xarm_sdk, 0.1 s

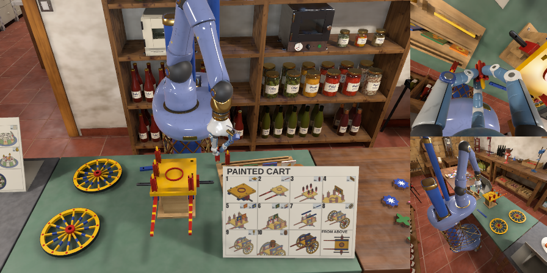R 354 149 178, 0 -4 -100, 7 -100 4, 10, tips 0 -9 144, 15 7 145, -13 5 146. Base. Camera 1284 89 937, -80 1 -60, 3 100 -2
arm.set_servo_cartesian([354.4, 149.0, 178.3, 177.9, 0.4, 4.3])
arm.set_gripper_position(60)
arm.move_thumb(0.0, -8.9, 144.4)
arm.move_index(15.1, 6.9, 145.2)
arm.move_middle(-12.6, 5.0, 145.9)
base.move(0.0, 0.0, 0.0)

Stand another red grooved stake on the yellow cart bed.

arm.set_servo_cartesian([391.5, 118.7, 201.2, 176.6, 0.5, 3.3])
arm.set_gripper_position(0)
arm.move_thumb(0.0, -5.7, 142.9)
arm.move_index(5.8, 3.7, 141.2)
arm.move_middle(-1.6, 2.0, 140.9)
base.move(0.1, 0.0, 0.0)
